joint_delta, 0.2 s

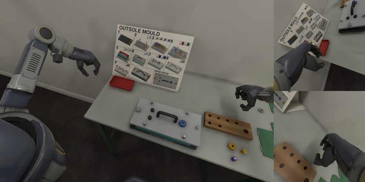R joints 56 87 -101 77 85 -42 8, 604 -295 92, -1 0 -100, 96 28 -1, 19, tips 17 23 106, 17 71 107, 6 44 74, -10 40 66, -21 39 60. L joints 72 64 -55 79 84 -91 -47, 486 401 164, 0 0 -100, -71 71 0, 24, tips 15 -27 125, 23 -66 125, 7 -66 125, -10 -40 66, -21 -39 59. Torso joints 573. Base. Camera 106 27 610, 60 22 -77, 34 -94 0

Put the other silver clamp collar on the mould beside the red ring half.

R499481514406553498402499t499500500i501499501m500500499r500500499l500500500 L499505502500503497503501t500501500m500500500r500500500l500500499 T496 B500500500
